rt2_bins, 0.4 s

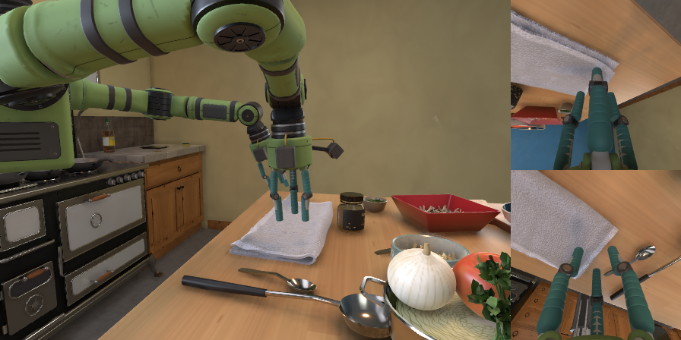R 487 -239 93, 8 -1 -100, 30 -95 3, 42. L 676 96 76, 38 -11 -92, -17 97 -18, 43. Camera 122 -745 271, 48 86 -15, 87 -49 0

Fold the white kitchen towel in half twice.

0 128 128 128 128 128 128 149 121 122 139 151 132 78 148
